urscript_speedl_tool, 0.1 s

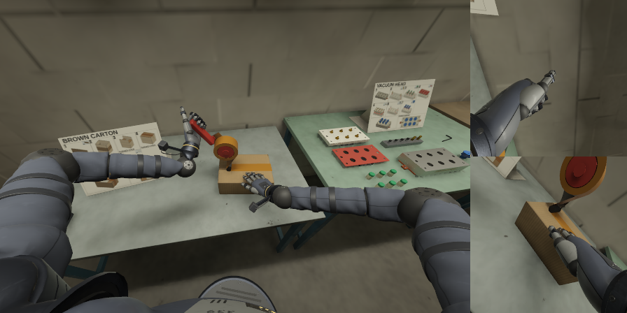R 93 657 369, -5 99 11, -43 -11 90, 32, tips 56 104 74, 27 145 95, 4 156 98, -18 147 95, -40 123 85. L -123 332 545, 61 -56 56, 57 -19 -80, 0, tips 67 -94 80, 22 -51 78, 5 -44 72, -11 -41 70, -29 -45 73. Base. Head 9 47. Camera 1512, 0 73 68, 100 0 0

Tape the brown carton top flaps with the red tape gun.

speedl(in_tool([-0.004, 0.000, -0.001, 0.00, 0.00, 0.00]), a=5) # right
rq_move(210) # right
set_thumb([0.000, 0.000, 0.000]) # right
set_index([-0.007, -0.011, 0.010]) # right
set_middle([0.000, 0.000, 0.000]) # right
set_ring([0.000, 0.000, 0.000]) # right
set_little([0.000, 0.000, 0.000]) # right
speedl(in_tool([0.000, 0.000, 0.000, 0.00, 0.00, 0.00]), a=5) # left
rq_move(255) # left
set_thumb([0.000, 0.000, 0.000]) # left
set_index([0.000, 0.000, 0.000]) # left
set_middle([0.000, 0.000, 0.000]) # left
set_ring([0.000, 0.000, 0.000]) # left
set_little([0.000, 0.000, 0.000]) # left
set_base([0.000, 0.000, 0.00])
set_head([0.00, 0.00])
